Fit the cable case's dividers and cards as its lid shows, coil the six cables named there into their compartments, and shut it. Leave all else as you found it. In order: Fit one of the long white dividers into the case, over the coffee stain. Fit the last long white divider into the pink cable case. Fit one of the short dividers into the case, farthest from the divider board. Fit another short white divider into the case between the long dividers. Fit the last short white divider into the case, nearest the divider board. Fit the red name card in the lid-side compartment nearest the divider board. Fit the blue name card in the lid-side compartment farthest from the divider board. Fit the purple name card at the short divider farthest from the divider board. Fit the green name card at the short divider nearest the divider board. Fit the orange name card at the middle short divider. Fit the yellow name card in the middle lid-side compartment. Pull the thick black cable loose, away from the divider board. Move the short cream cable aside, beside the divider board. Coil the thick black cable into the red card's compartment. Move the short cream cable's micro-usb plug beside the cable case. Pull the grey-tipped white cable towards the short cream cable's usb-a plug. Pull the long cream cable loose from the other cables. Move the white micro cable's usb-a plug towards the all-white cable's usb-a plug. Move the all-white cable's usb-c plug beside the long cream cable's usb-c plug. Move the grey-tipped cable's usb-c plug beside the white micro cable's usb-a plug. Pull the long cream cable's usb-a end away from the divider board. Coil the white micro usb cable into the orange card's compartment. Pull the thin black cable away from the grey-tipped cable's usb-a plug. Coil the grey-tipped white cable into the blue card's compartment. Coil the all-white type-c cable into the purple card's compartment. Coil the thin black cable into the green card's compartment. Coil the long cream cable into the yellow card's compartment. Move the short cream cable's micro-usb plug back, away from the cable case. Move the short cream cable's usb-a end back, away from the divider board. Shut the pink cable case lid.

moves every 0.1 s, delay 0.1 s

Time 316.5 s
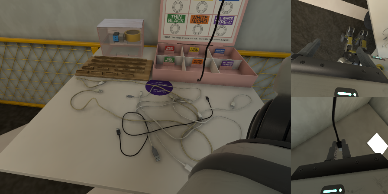C542 R551371330448431550415538464014e572480311 L404488211500600500577500564110e434468155 E460542

hold
hold
hold
hold
hold
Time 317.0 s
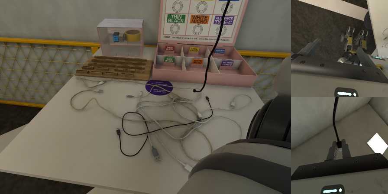C542 R551371330448431550415538464014e572480311 L404488211500600500577500564110e434468155 E460542

hold
hold
hold
hold
hold
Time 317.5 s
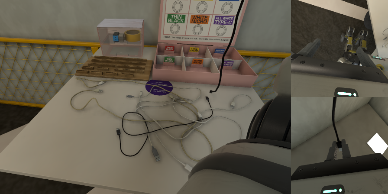C542 R551371330448431550415538464014e572480311 L404488211500600500577500564110e434468155 E460542

hold
hold
hold
hold
hold
